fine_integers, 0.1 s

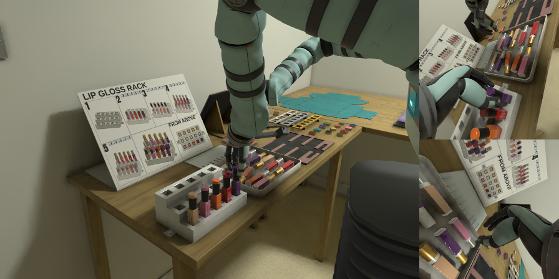R 501 -287 93, -9 -33 -94, 96 -28 0, 22, tips 13 22 105, 18 56 106, 4 57 105. L 442 -18 105, -1 0 -100, -65 76 1, 24, tips 12 -21 104, 18 -58 106, 3 -58 105. Base. Camera 224 652 466, 37 -85 -37, -92 -40 0
50083,-28739,9317,23236,17380,-4081,2150,1324,2230,10479,1785,5606,10566,384,5674,10504,44248,-1767,10484,10876,-29347,-107,2390,1234,-2132,10424,1786,-5773,10557,318,-5791,10491,0,0,0

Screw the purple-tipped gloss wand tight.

50101,-28740,9308,23236,17385,-4074,2166,1302,2169,10476,1788,5599,10568,382,5668,10507,44407,-1867,10492,16679,-26618,-82,2393,1234,-2098,10423,1776,-5755,10556,317,-5798,10488,-1,6,0
